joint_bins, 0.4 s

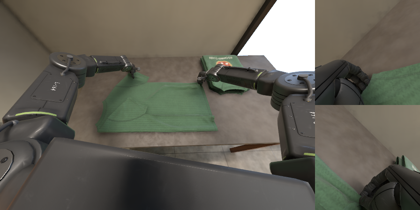R joints 86 29 -122 65 70 -26 47, 668 -199 27, 0 0 -100, 98 18 0, 0, tips 15 38 102, 17 49 106, 5 46 105, -11 41 102, -23 43 92. L joints 82 31 -121 55 66 -31 61, 684 283 13, 0 0 -100, -98 -18 0, 41, tips 12 -12 104, 18 -66 105, 3 -64 105, -11 -64 102, -23 -66 92. Torso joints 752. Base. Camera 119 10 586, 50 8 -86, 16 -99 0

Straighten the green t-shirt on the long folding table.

128 128 128 129 127 128 129 0 128 128 128 128 128 128 128 128 128 128 128 128 128 128 128 128 128 128 129 127 128 129 0 130 100 118 127 145 124 128 139 126 128 133 128 128 134 128 128 128 128 128
